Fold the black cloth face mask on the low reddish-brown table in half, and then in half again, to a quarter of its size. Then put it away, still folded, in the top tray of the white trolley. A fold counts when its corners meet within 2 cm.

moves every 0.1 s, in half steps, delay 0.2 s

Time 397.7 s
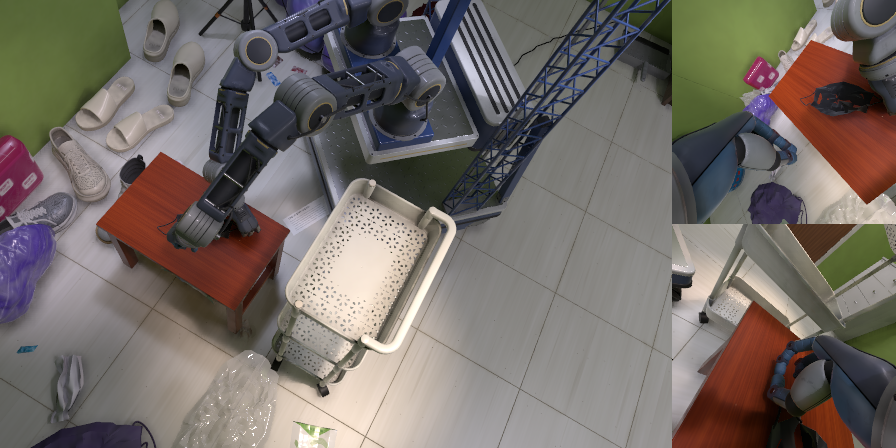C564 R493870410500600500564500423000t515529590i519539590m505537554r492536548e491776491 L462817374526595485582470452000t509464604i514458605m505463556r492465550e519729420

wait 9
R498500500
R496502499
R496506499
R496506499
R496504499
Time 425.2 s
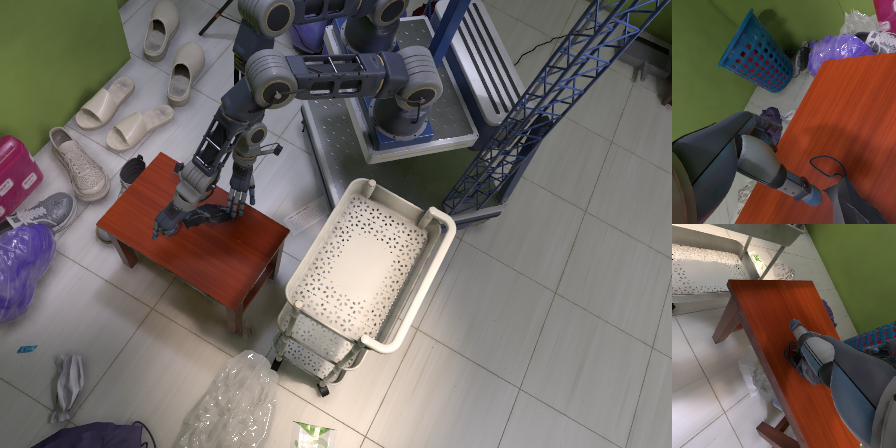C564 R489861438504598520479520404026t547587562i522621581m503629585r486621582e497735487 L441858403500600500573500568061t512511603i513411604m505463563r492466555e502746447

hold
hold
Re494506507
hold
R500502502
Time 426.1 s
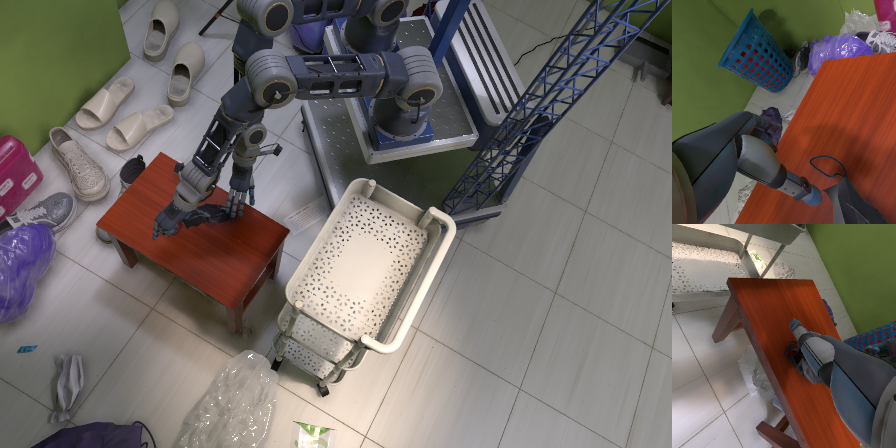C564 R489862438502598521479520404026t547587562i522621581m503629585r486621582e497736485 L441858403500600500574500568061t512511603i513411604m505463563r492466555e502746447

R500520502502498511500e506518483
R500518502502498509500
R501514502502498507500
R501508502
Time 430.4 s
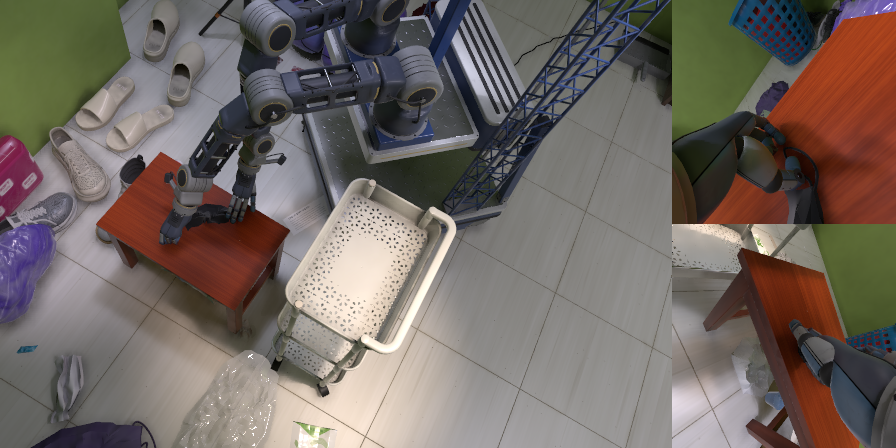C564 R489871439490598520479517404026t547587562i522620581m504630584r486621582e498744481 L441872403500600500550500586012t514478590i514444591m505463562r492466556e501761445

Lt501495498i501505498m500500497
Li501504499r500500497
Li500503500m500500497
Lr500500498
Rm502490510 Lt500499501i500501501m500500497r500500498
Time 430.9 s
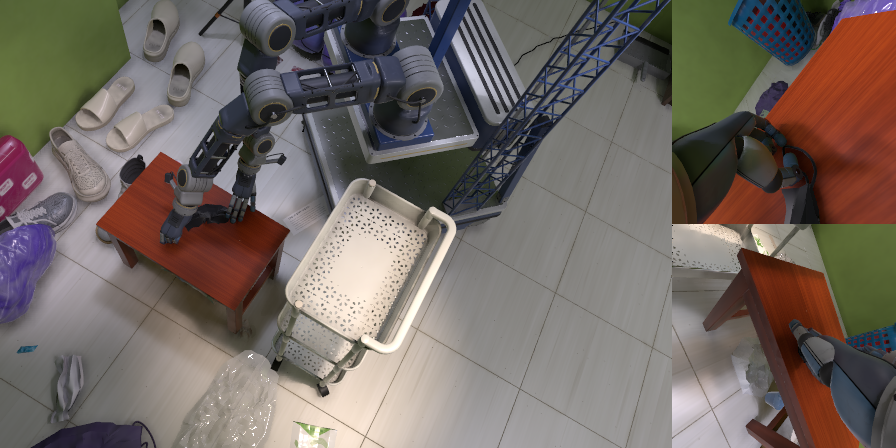C564 R489871439490598520479517404026t547587562i522620581m504630584r486621582e498744481 L442873403501600500551500586005t514474589i515448589m505463559r492466553e501761445

L502502500t500499501i500501501r500500498
Li500502501m500500497r500500498
Rm502489510 L501502502t500498500r500499498
Li500502500m500499498
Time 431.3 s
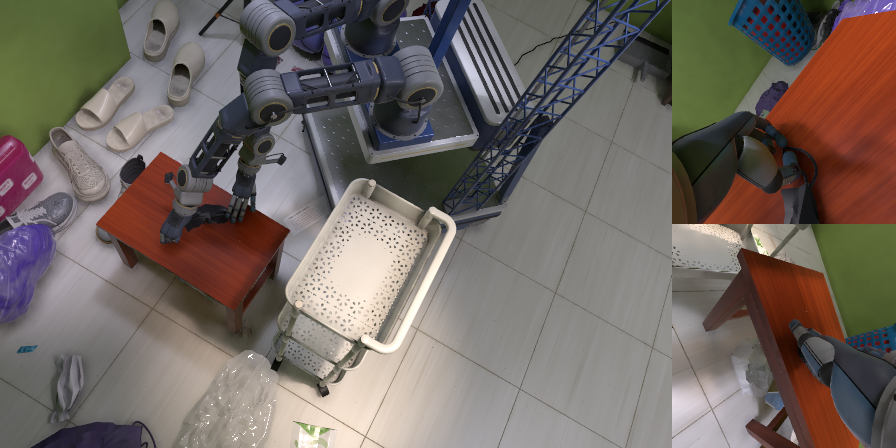C564 R489871439490598520479517404025t547587562i522620581m504629585r486621582e498744481 L441873403500600500551500586003t515472589i515450590m505463556r492466550e501761445

Lt500498500i500502500r500499499
Rm502489511 Lt500498500i500502500r500499499
Rm502488511
Lt500498500i500502501
Rm502489511
Rm502488511
R504508507 Lt500498500i500502500
hold
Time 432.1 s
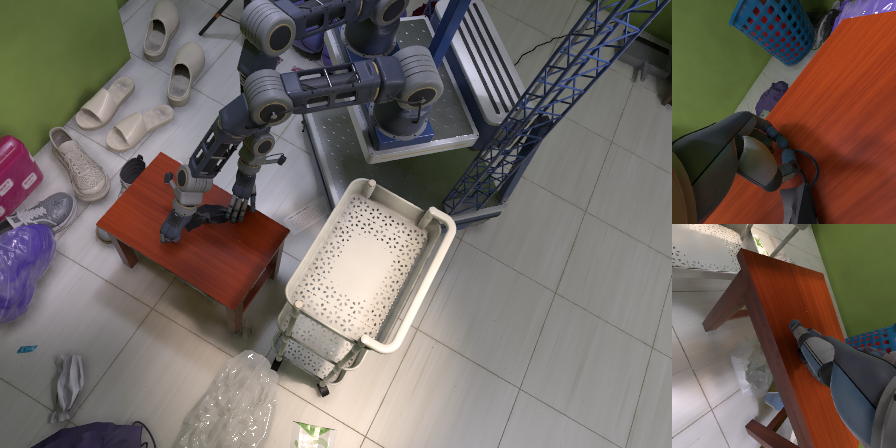C564 R489871438490598520479517404025t547587562i522620581m504629585r486621582e498744481 L441873403500600500550500586000t515469589i516453590m505462554r492464548e501761445

R502508507m503488512 Li500502500
Rm503488512
Lt500499499i500502500
Rm502488511
hold
R504506507 Lt500498500
hold
L503504503
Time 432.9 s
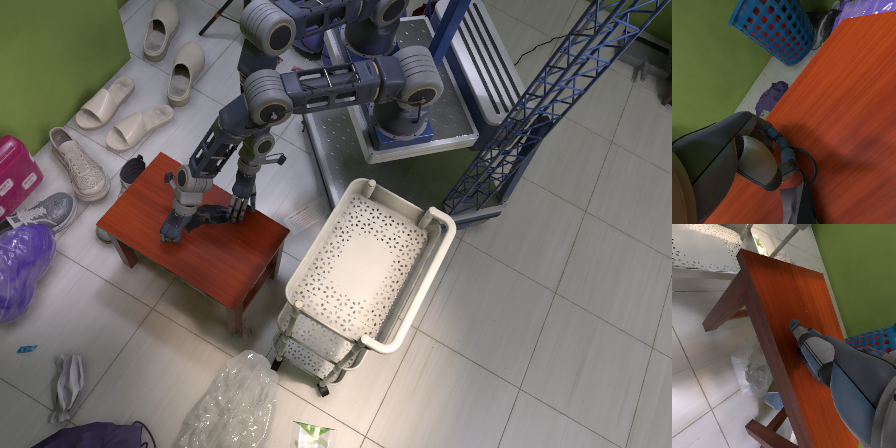C564 R489871438490598520479517404025t547587562i522620581m504628586r486621582e498744481 L441873403500600500550500586000t515467589i516455589m505462554r492464548e501761445

Li500502500
Rm503489510
L503502503
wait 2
L502500500t500498499
L501502502i500503500r500500499
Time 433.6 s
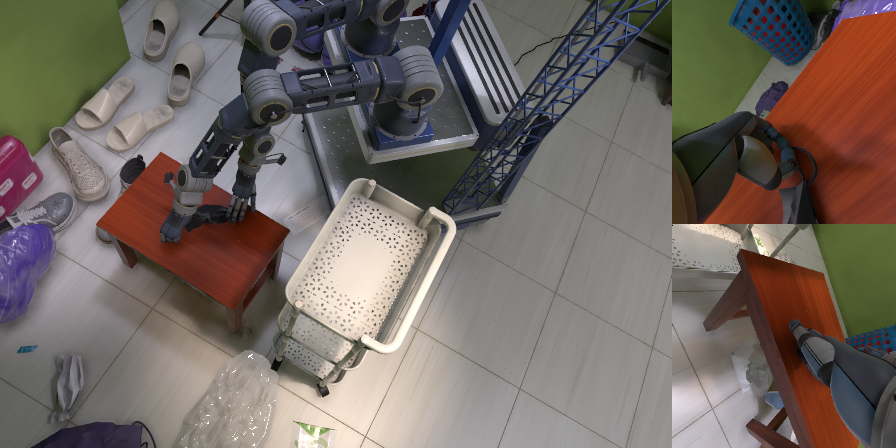C564 R489871439490597520479518404025t547587562i522620581m504629586r486621582e499743481 L441873403500600500551500586000t515467589i516455590m505462554r492464548e501761446

Lt500497499m500500499
Rm502490511
Lr500499499
hold
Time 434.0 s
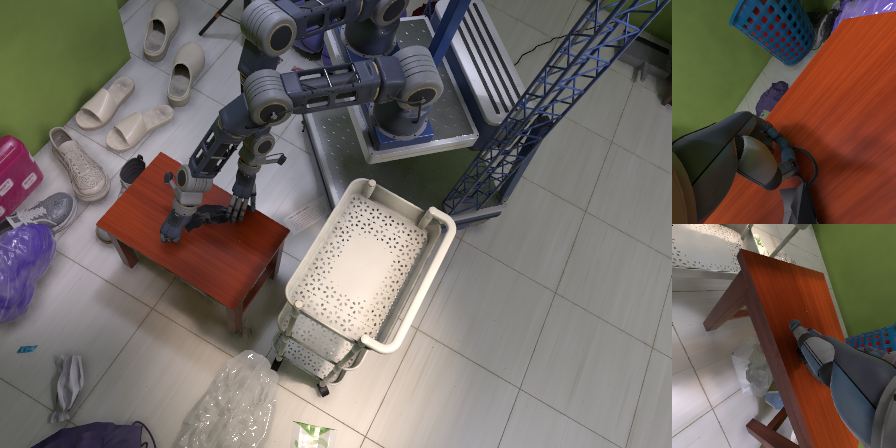C564 R489871439490597520479518404025t547587562i522620581m504629586r486621582e499743481 L441873403500600500550500586000t515467590i516455590m505462553r492464547e501761445

hold
Rm503490510
Rm503490509
hold
Rm503491508
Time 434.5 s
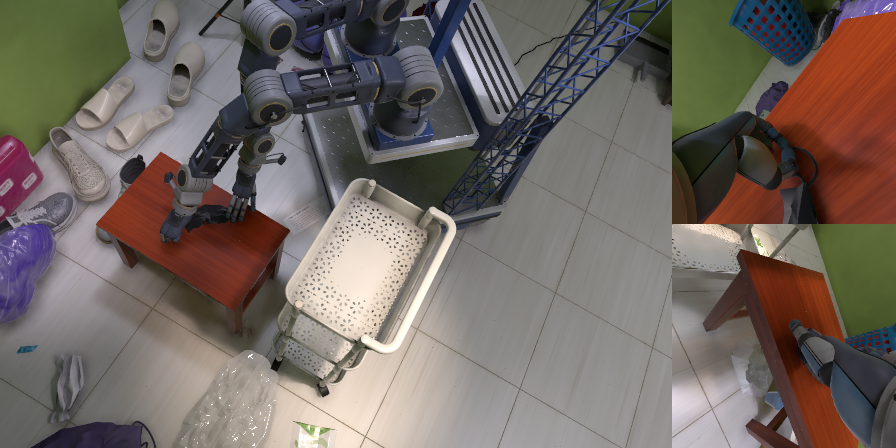C564 R489871438490598520479517404025t547587562i522620581m504627588r486621582e498743481 L441873403500600500550500586000t515467590i516455590m505462553r492463547e501761445

hold
Rm502492507
Rm502492507 L503502503
Rm502492506 L503500503
Rm502493505
Rm502493505
Rm502493506 Li500503499
R503506505m502491507 Lt500496498
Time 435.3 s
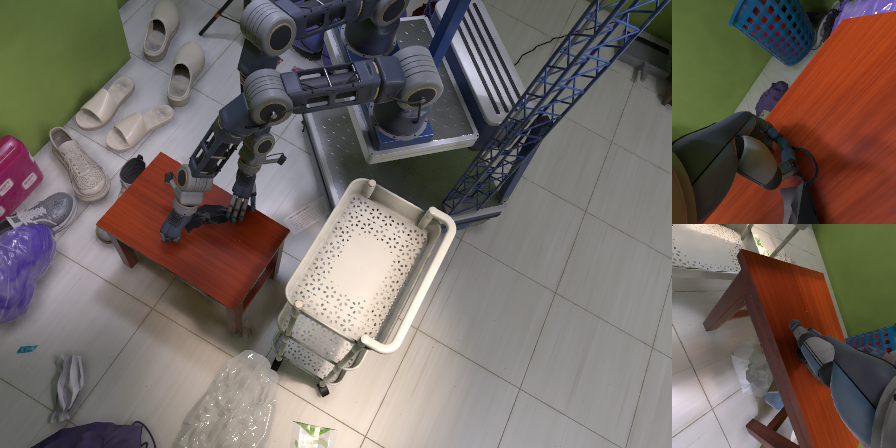C564 R489871439490597520479518404025t547587562i522620581m504629585r486621582e498744481 L441873403500600500551500586000t515467590i516455590m505462553r492463547e501761446

hold
R503508505
Ri500500501m502493507
Ri500501500m502492509
Ri500500501
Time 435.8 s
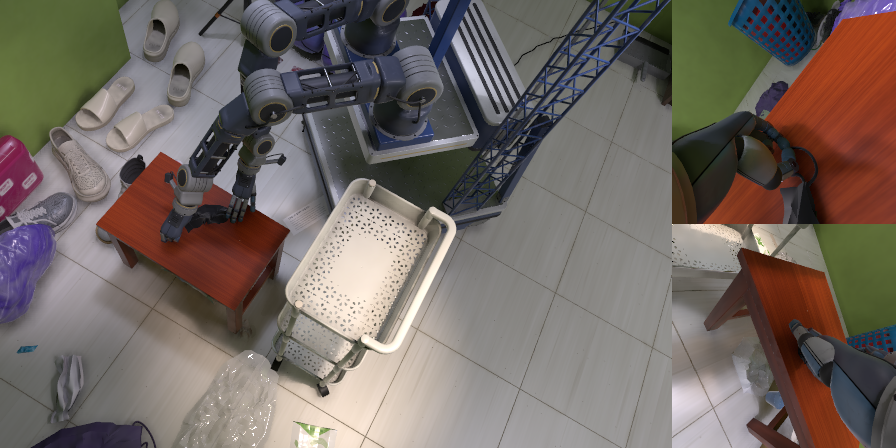C564 R489871439490597521479518404025t547587562i522620581m504629583r486621582e499744480 L442873403500600500551500586000t515467590i516455590m505462553r492463547e501761446

hold
Ri501500500m503491510
Ri501500500 L500496502
Ri501499500 L500494502500502500500
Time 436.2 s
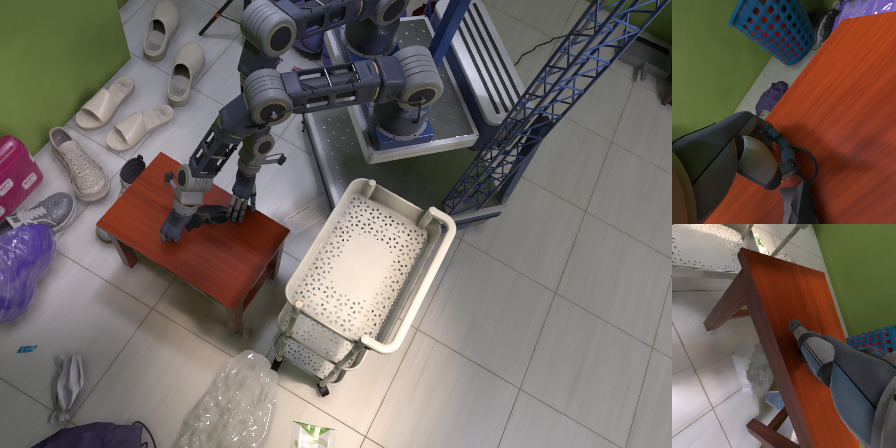C564 R489871439490597520479518404026t547587562i522621581m504629584r486621582e498744481 L442873403500600500551500586000t515467590i516455590m505462553r492463547e501761446

Rm502490510 L500490502500504502500
Rm502490510 L499488504501504502500
Ri500500499m502490510 L499490504500504500500
Rm502490510 L500492500500502500500e504492491
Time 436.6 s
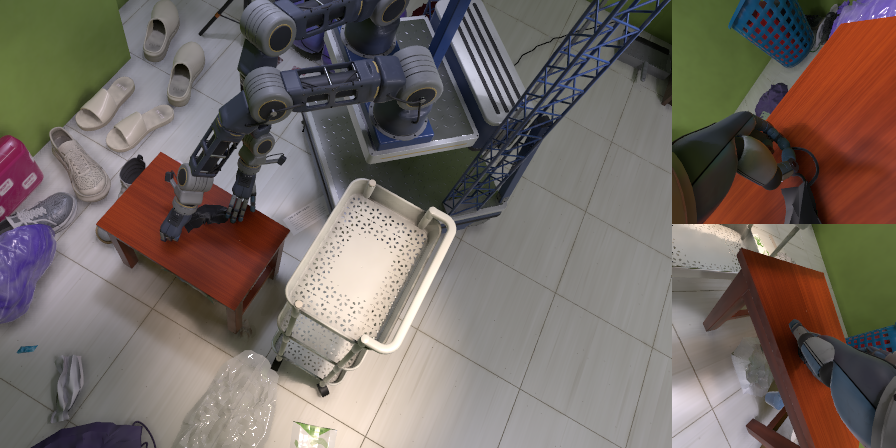C564 R489871439490597520479518404025t547587562i523620582m504629585r486621582e498744481 L441871404500600500553500585000t515467590i516455591m505462553r492463547e501759447

Ri500501498m502490510
Rm502490511
R502506507
Ri500501497m502491510
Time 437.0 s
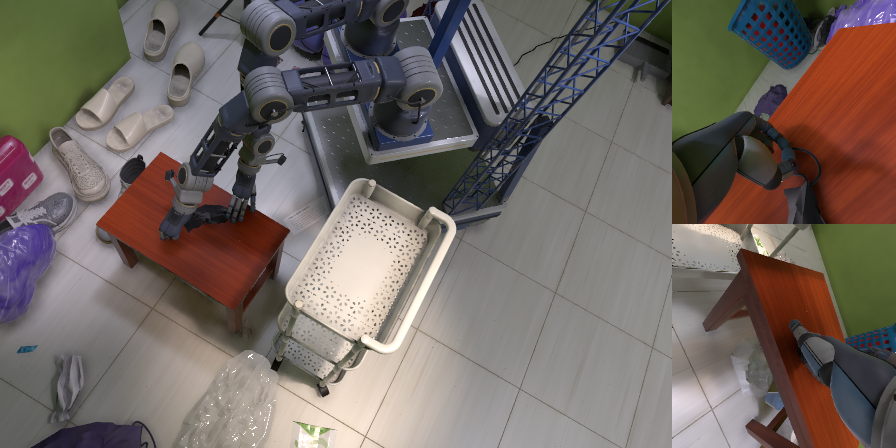C564 R489871438490598520479517404025t547587562i522620583m504629586r486621582e498744481 L441870404500600500553500585000t515467590i516455591m505462553r492463547e501758445

Ri500501497m502492508
Ri500501496m502491509 L500498502500502500500
Ri500502495m502492508 L492496506500510500500
Ri500502496 L487496509500520500500
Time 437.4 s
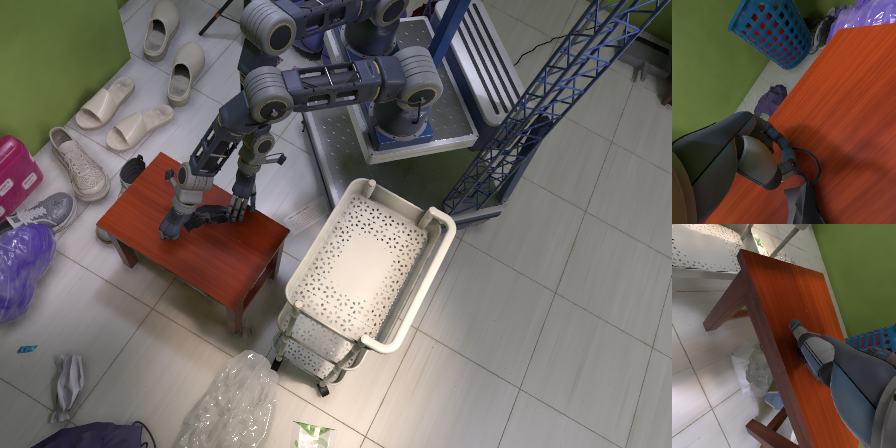C564 R489871439490597520479518404025t547587562i522620582m504629586r486621582e498744481 L441870404500600500554500584000t515467590i516455591m505462553r492463547e501758445

Ri500500501 L480496514500528500500e500502500
Rm502492508 L477496519500532500500e499506496
R503508505 L475496519500534500500
Ri500500501 L477498519500534500500i501504499
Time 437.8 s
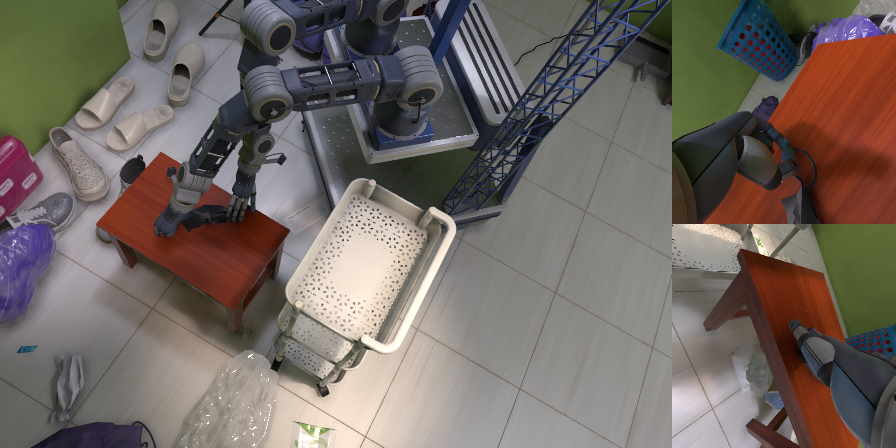C564 R489871439490597520479518404026t547587562i522621581m504629586r486621582e498744481 L437870407500600500569500572000t515467590i516455591m505462553r492463547e501758446

L477496519500534502500
L477496517500532502500
Ri500501499 L478498515500528500500t500495498
Ri500501498 L480498516500524500500
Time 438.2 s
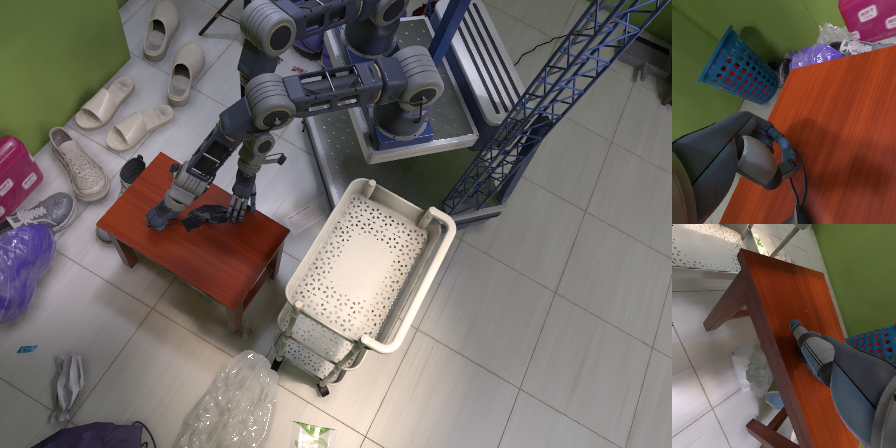C564 R489871439490597520479518404026t547587562i522621581m504629585r486621582e498744481 L431870411500600500585500552000t515467590i516456591m505462553r492463547e503759440

L482500516500524500500
L480498516500524500500i500504498
Ri500501499 L482498516502524500500
Ri500500499 L482498516501522502500
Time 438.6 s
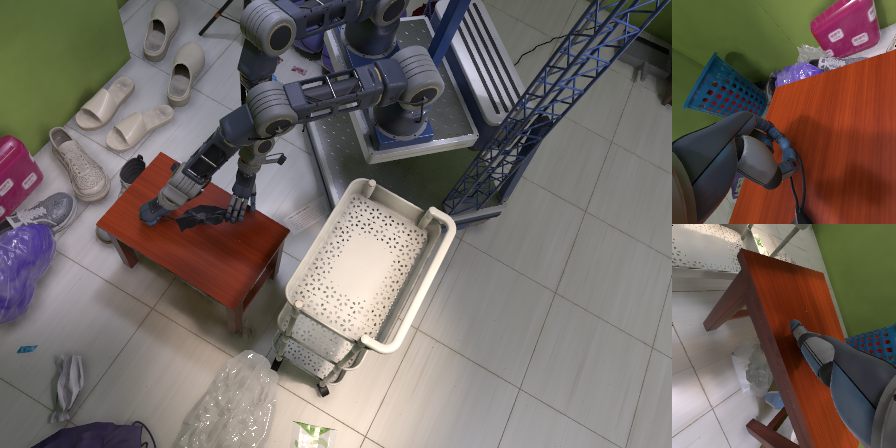C564 R489871439490597520479518404025t547587562i522620582m504629585r486621582e498744481 L427870415501600499593500536000t515467591i516455591m505462553r492463547e503762438

Ri500502498m501491508 L482500514500522502500
Ri500500499 L482498516500522500500
L485498513500518500500
Ri500499501m502490509 L489498510500514500500
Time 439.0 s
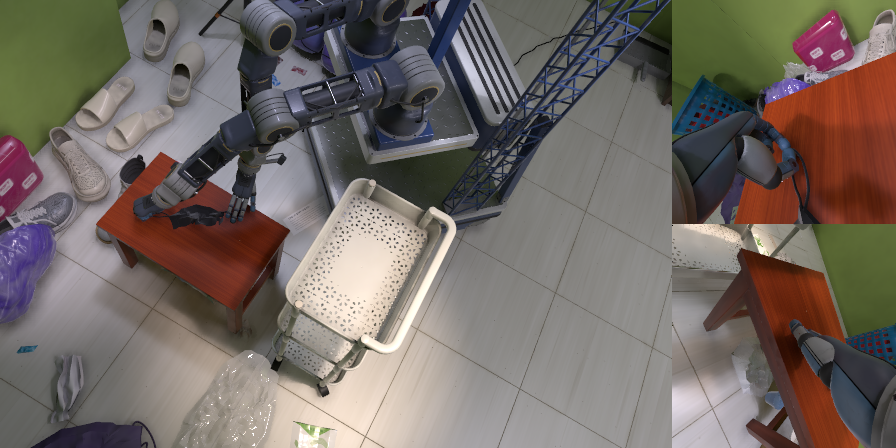C564 R489871439490597520479518404026t547587562i522621581m504629585r486621582e498744481 L423870418500600500598500519000t515467591i516455591m505462553r492463547e504766436

Rm502491509
Rm502492509
hold
Rm502491510
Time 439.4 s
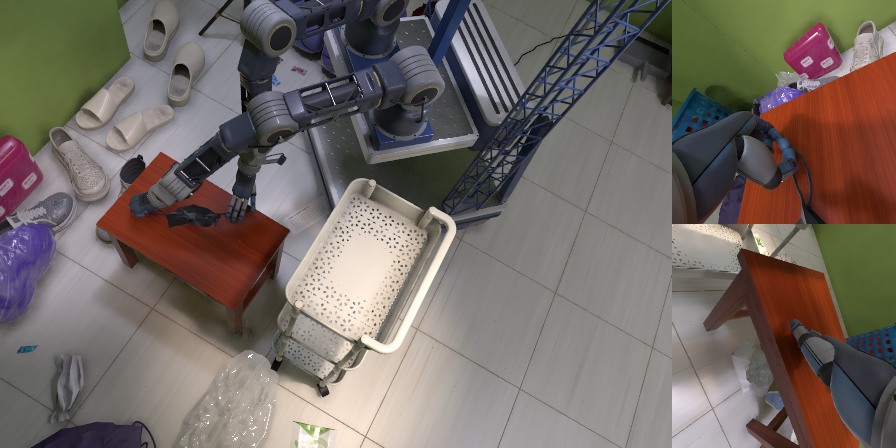C564 R489871439490597520479518404026t547587562i522620581m503630585r486621582e498744481 L421870419500600500599500513000t515467591i516455591m505462553r492463547e504768436

Rm502490510 L500500500
L498500501500502500500
R503508505 L496498501
L492496500500504500500
L489498502500506500500
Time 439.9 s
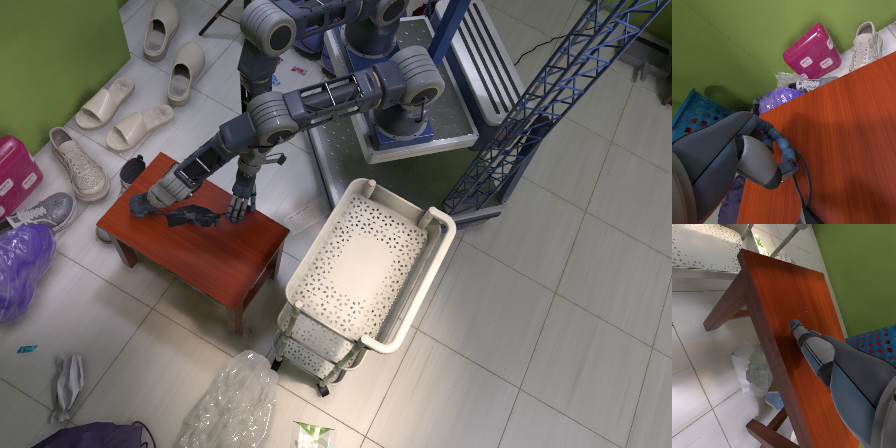C564 R489871439490597520479518404025t547587562i522620582m503629585r486621582e498744481 L421870419500600500599500512000t515467591i516455591m505462553r492463547e504769437

R503506505 L489498502500506502500
L490498500500504502500
L490498498500504500500
R502508507 L489498502500506500500
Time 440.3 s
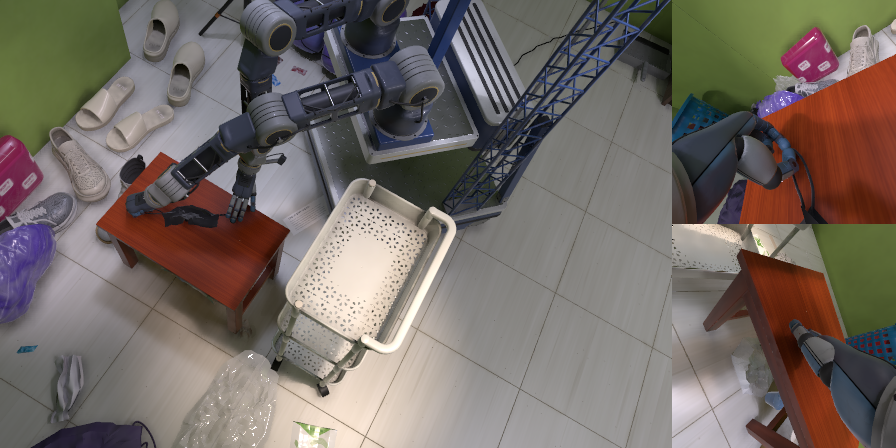C564 R489871438490597520479518404025t547587562i522620582m503629586r486621582e498744481 L418870419500600500600500508000t515467591i516455591m505462553r492463547e504772438

L491498502
L496498501500502500500
L498496501500502500500
hold
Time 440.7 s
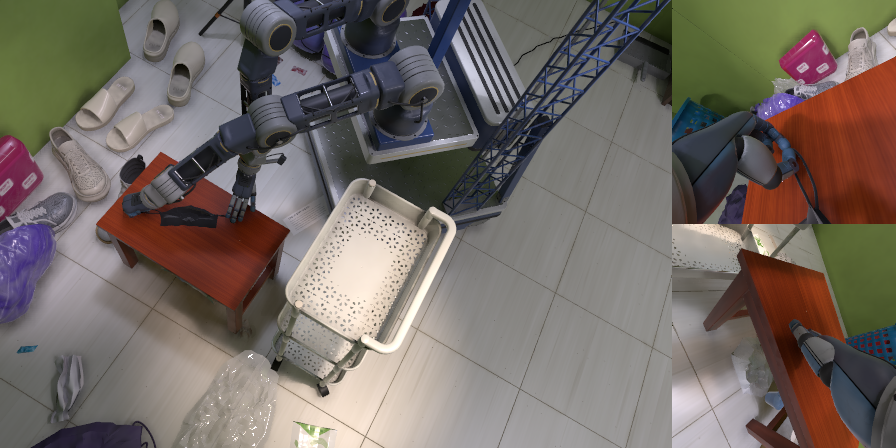C564 R489871439490597520479518404025t547587562i522620582m503629585r486621582e498744481 L416870419500600500600500505000t515467591i516455591m505462553r492463547e504776439

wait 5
R504500507m503490510
R504494507
R504486507507500496500
R506480508505500495500 L502496500
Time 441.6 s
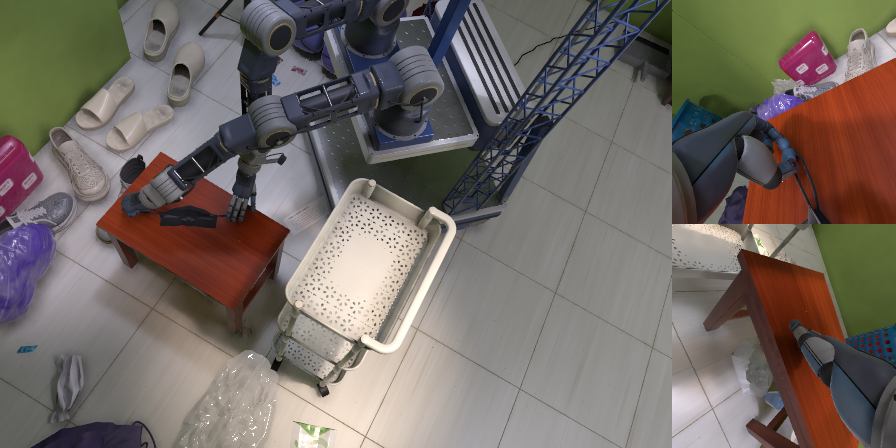C564 R489870439490597521479518404024t547587562i522620582m504627587r486621582e499742481 L416870419500600500600500505000t515467591i516455591m505462553r492463547e504776439

R504476507503500497500m501496503 L504490499
R502476511499500496500m499500500 L508482500
R495478528495498495500m498506495 L510472500
R487480546489496493500m498508493 L513468499
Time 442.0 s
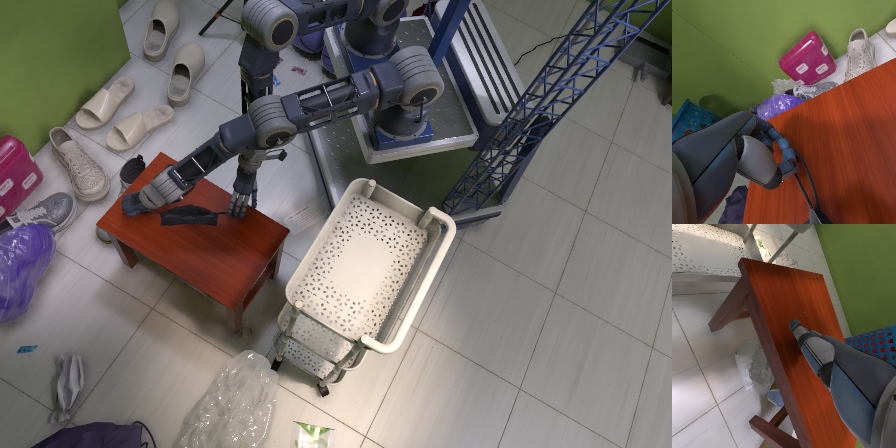C564 R490866440493597522479520404021t547587562i522620582m506620595r486621582e498738483 L416869419500600500600500505000t515467591i516455591m505462553r492463547e504773438

R483482555485494494500m499506494 L515466499
R479488561485492494500 L516468502500502500500
R473490559485492494500m500502497 L516468500
R468494556483492494500 L519468498
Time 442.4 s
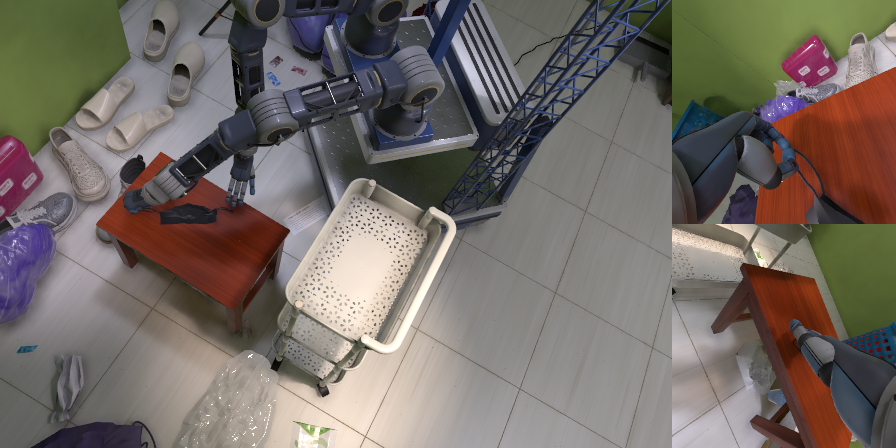C564 R487862450497599514483513402024t547587562i522620582m504628588r486621582e487738504 L419863419500600500600500505000t515467591i516455591m505462553r492463547e505762434

R460498548485492494500 L520466501
R449502539486494497500m500502497 L523466499
R444506528488494499500 L525468498
R442510519488494499500 L525470498
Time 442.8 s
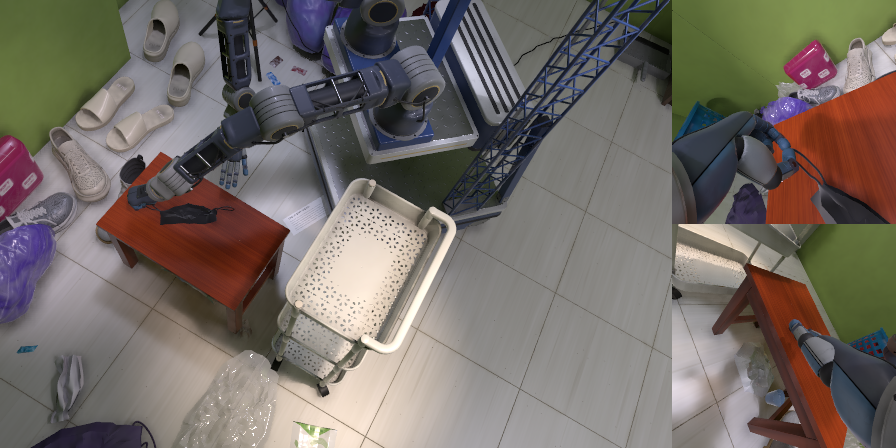C564 R479862461500600502490502401024t547587562i522620582m504627588r486621582e480746531 L423856419500600500600500504000t515467591i516455591m505462553r492463547e507752430

R439510512490496500500 L527472500
R438510512489496502500 L529474501
R439510512489496502500 L532474497
R439510512490496500500 L531476499
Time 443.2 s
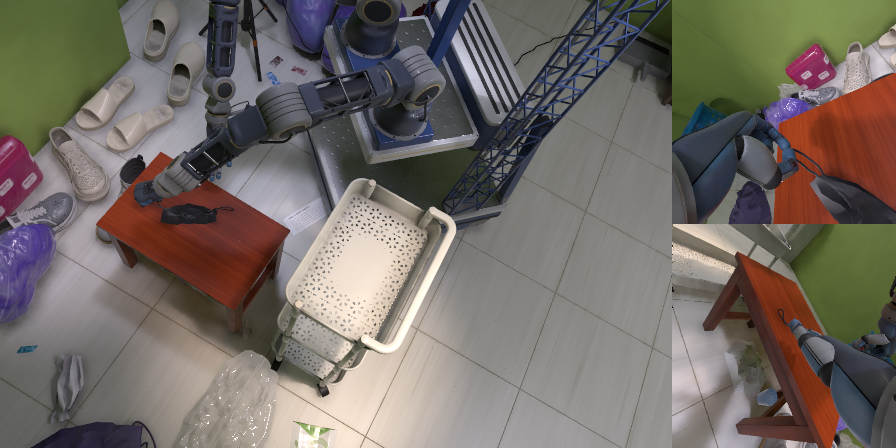C564 R466864465501600494494494400024t547587562i522620582m504627588r486621582e480761548 L429850419500600500600500504000t515467591i516455591m505462553r492463547e511744425

R438510510490496500500 L533478500
R442510511489496502500 L533480498
R452508511491496502500 L535482498
R468506507494498501500 L535484498
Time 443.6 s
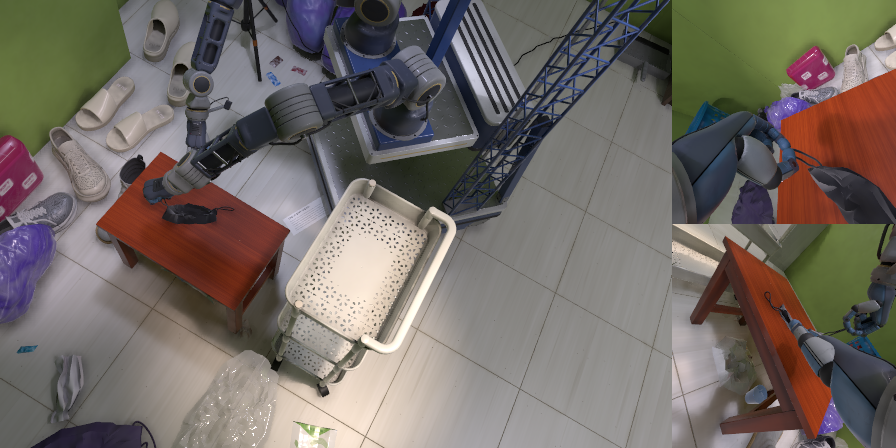C564 R452867467501599486497486401024t547587562i522620582m504627588r486621582e483778556 L436845418500600500600500504000t515467591i516455591m505462553r492463547e516737419

R483502504 L537488499
L537490499
L537492499
L537492499
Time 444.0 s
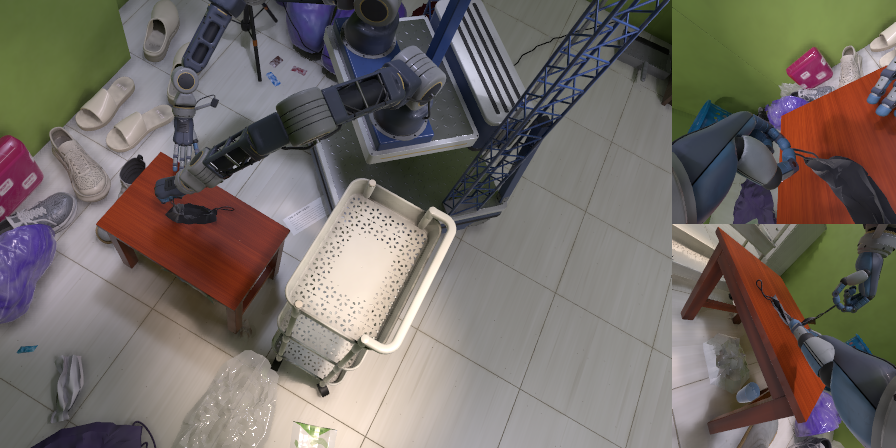C564 R445868468501598482499482402024t547587562i522620582m504627588r486621582e485783556 L443842418500600500600500504000t515467591i516455591m505462553r492463547e522733414

L531492499
L521494499
L510498500
L504498501
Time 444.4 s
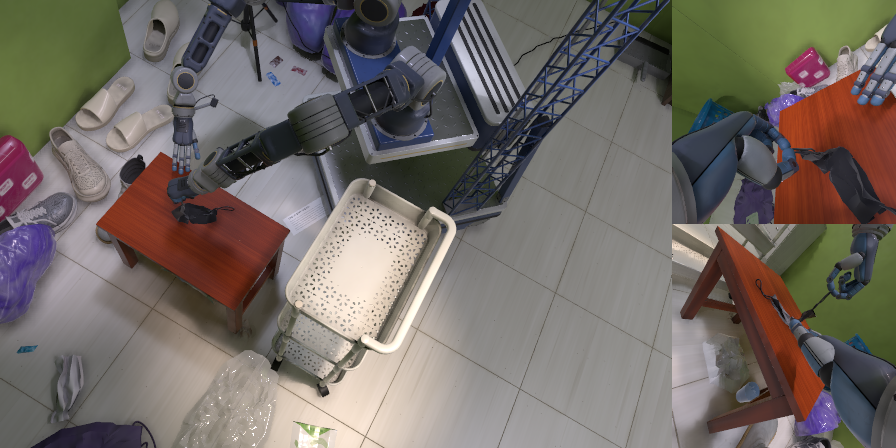C564 R446868468501598482499482402024t547587562i522620582m504627588r486621582e484783556 L450841418500600500600500504000t515467591i516455591m505462553r492463547e527731409

hold
hold
hold
hold
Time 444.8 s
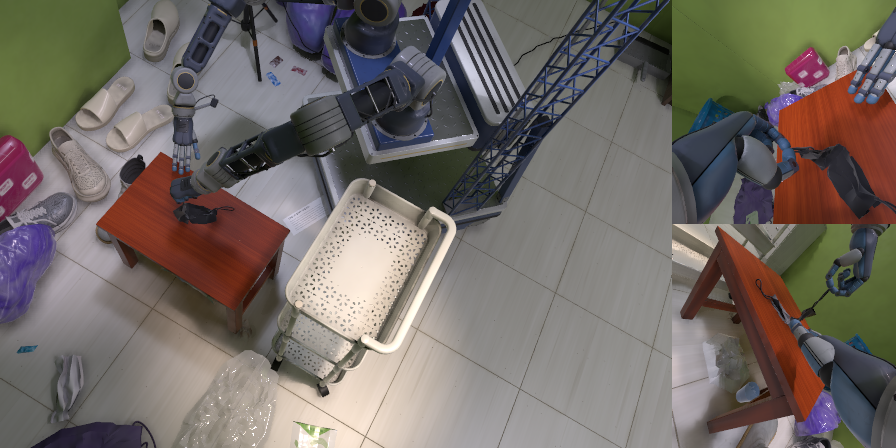C564 R446868468501598482499483402024t547587562i522620582m504627588r486621582e484783556 L451841418500600500600500504000t515467591i516455591m505462553r492463547e527731409

hold
hold
hold
L502498500
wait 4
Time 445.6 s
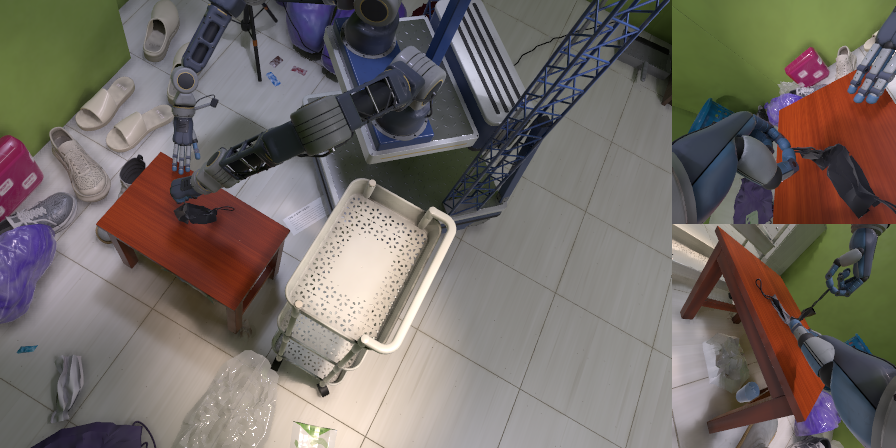C564 R446868468501598482499483402024t547587562i522620582m504627588r486621582e484783556 L451841418500600500600500504000t515467591i516455591m505462553r492463547e528731409

hold
hold
hold
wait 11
L510500502e509506488
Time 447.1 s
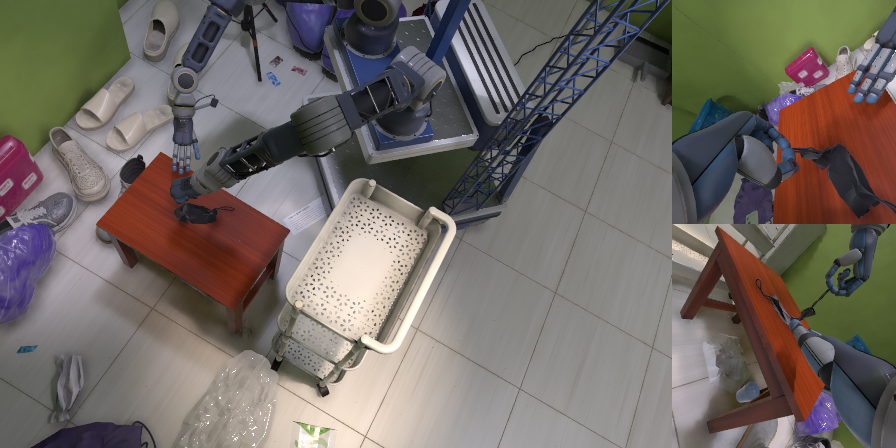C564 R446868468501598482499483402024t547587562i522620582m504628588r486621582e484783556 L451841418500600500600500504000t515467591i516455591m505462553r492463547e528731409

L517502504
L525504506500498498500
L531504507501498496500
Rm500501498 L533504508501500496500
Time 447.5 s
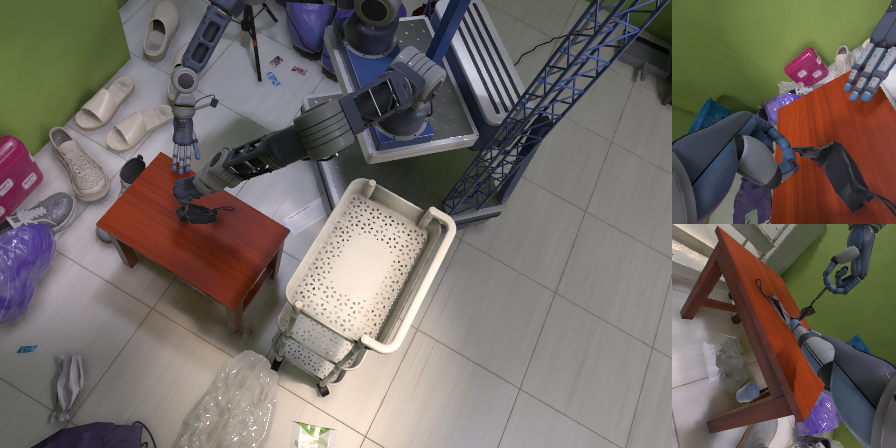C564 R446868468501598482499483402025t547587562i522620582m504628587r486621582e485783556 L455842419501600500600499505000t515467591i516455591m505462553r492463547e530731407

L533504508501500496500
Rm500502497 L534506506501498496500
Rm500502497 L532510506499498496500
L532512506499500496500
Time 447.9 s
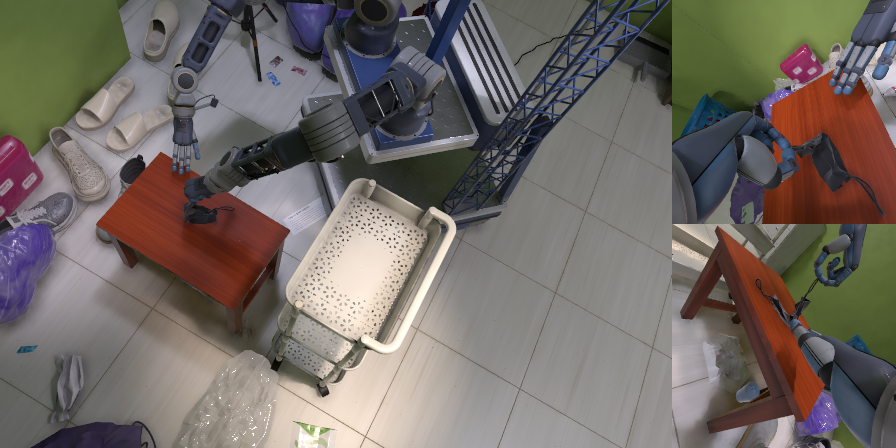C564 R446868468501598482499482402024t547587562i522620582m504627589r486621582e484783556 L462843420504600501600496506000t515467591i516455591m505462553r492463547e532730405

L530514505501500496500
L530516503501500496500
L530516503501500496500
L528518503501500496500
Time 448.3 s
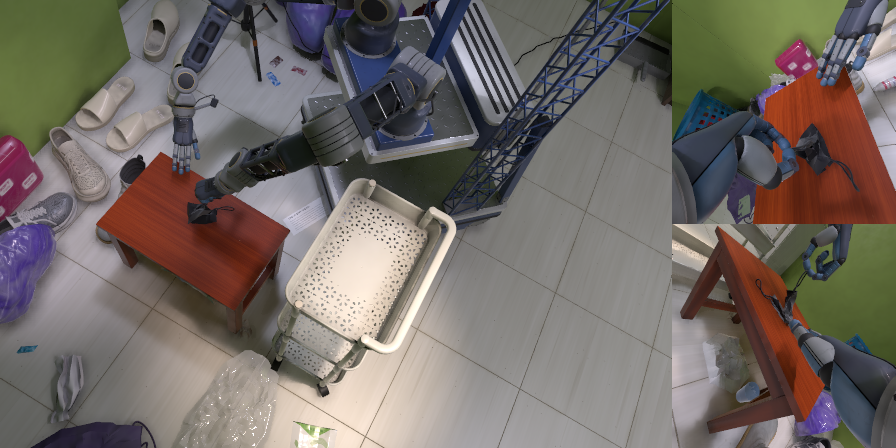C564 R446868468501598482499482402024t547587562i522620582m504626589r486621582e484783556 L468847421507600501600493506000t515467591i516456591m505462553r492463547e534731403

L526520502
L524522502499500496500
L524522504
L522524503501500496500
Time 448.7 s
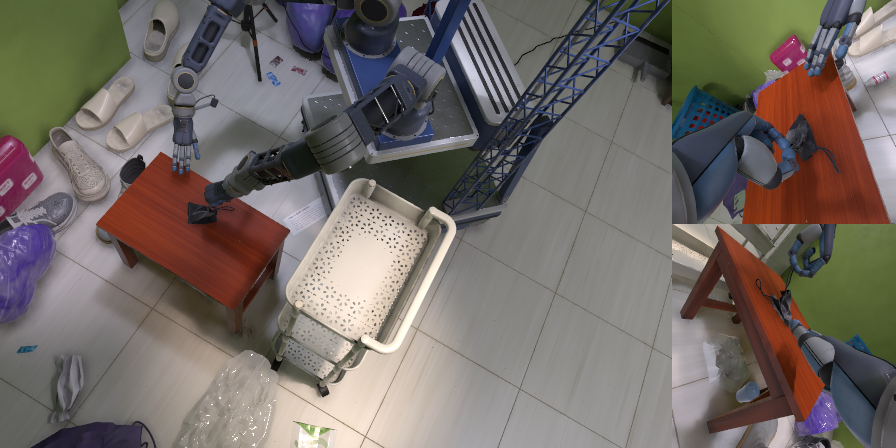C564 R446868468501598482499483402024t547587562i522620582m504626589r486621582e485783556 L474852421510600501599490506000t515467591i516456591m505462553r492463547e535734401

L522526501501498496500
L520526503
L518526502499500498500e505526489
L516524502499500496500
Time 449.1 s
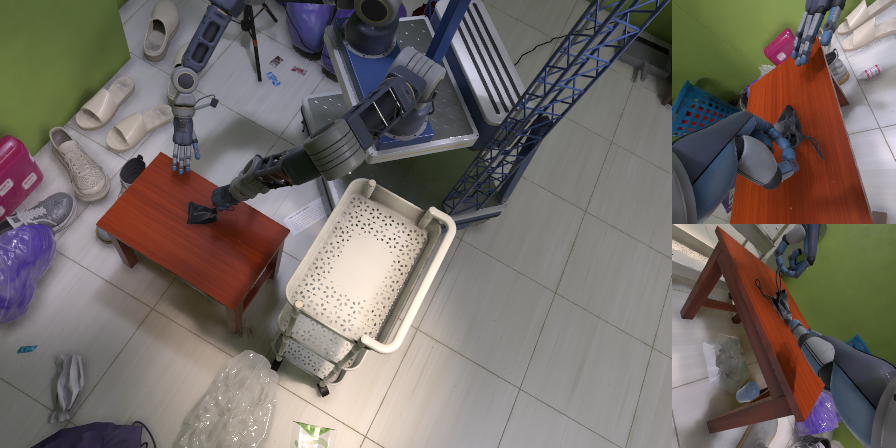C564 R446868468501598482499483402024t547587562i522620582m504626589r486621582e484783556 L479858422512599501599488506000t515467591i516456591m505462553r492463547e536739399

L514522501501500496500
L510522500500500498500
L510522500500500498500
L510520500500500498500
